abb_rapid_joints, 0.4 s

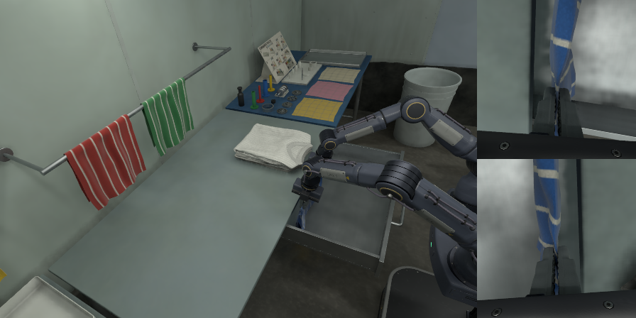R joints -13 60 2 59 -27 58 -64, 648 -77 851, 16 1 -99, 99 0 16, 4. L joints -9 59 5 61 -31 58 -64, 648 103 849, 16 0 -99, -99 0 -16, 3. Torso joints 463. Base. Camera 391 915 1772, 44 -66 -61, -87 -48 -11
T_ROB_R: MoveAbsJ [-13.1,60.2,1.7,59.4,-27.0,58.3,-64.0], vmax, fine, tool0;
T_ROB_R: g_MoveTo 3.6;
T_ROB_L: MoveAbsJ [-9.0,58.9,5.3,61.0,-30.6,58.3,-64.2], vmax, fine, tool0;
T_ROB_L: g_MoveTo 3.3;
Set_torso [463.2];
Set_base [0.0,0.0,0.0];

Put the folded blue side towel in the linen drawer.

T_ROB_R: MoveAbsJ [-13.2,57.7,0.3,70.2,-28.9,47.4,-60.5], vmax, fine, tool0;
T_ROB_R: g_MoveTo 5.2;
T_ROB_L: MoveAbsJ [-8.7,56.1,3.8,72.0,-32.7,47.4,-60.4], vmax, fine, tool0;
T_ROB_L: g_MoveTo 0.0;
Set_base [-0.1,0.0,0.0];
